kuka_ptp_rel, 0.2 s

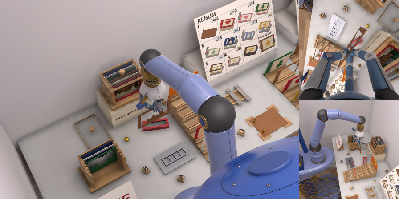R joints 12 16 5 95 -3 71 1, 489 -65 268, -4 -2 -100, 99 -13 -4, 0, tips 0 -8 146, 6 5 144, -6 5 144. Torso joints 530. Base. Camera -142 461 1424, 47 -37 -80, -63 -78 0

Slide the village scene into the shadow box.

PTP_REL {A1 -4.83, A2 0.30, A3 1.78, A4 -0.25, A5 -1.15, A6 0.27, A7 6.48}
